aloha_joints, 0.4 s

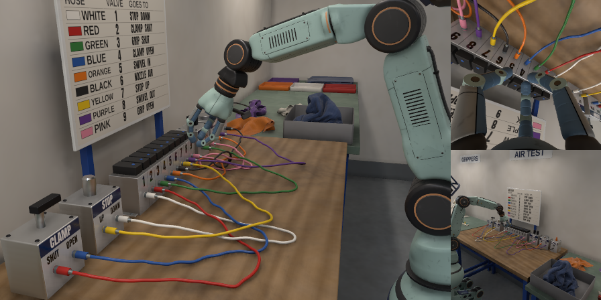R joints 14 0 95 16 44 -115, 550 -92 159, 50 2 -87, -5 100 -1, 21, tips 0 -34 146, 10 6 147, -9 5 147. Torso joints 73. Base. Camera 173 887 461, 28 -91 -30, -96 -29 -1
[0.252, 0.001, 1.666, 0.273, 0.761, -2.002, 0.15, 0.000, -0.034, 0.146, 0.010, 0.006, 0.147, -0.009, 0.005, 0.147, 0.073, 0.000, 0.000, 0.000]

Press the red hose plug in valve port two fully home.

[0.037, 0.109, 1.654, 0.067, 0.621, -1.674, 0.15, 0.000, -0.034, 0.146, 0.010, 0.006, 0.146, -0.009, 0.005, 0.147, 0.073, 0.000, 0.000, 0.000]
